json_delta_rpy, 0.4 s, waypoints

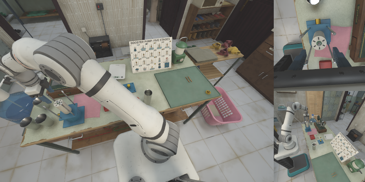R 452 497 296, 0 0 -100, 100 -4 0, 66. Base. Camera -6 129 801, 56 -17 -81, -30 -96 0

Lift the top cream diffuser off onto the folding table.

{"arm": {"position": {"x": -1.2, "y": -1.0, "z": -81.7}, "rotation": {"roll": 0.0, "pitch": 0.0, "yaw": 0.2}}, "base": {"forward": 0.1, "left": 0.0, "turn_left": 0.0}}
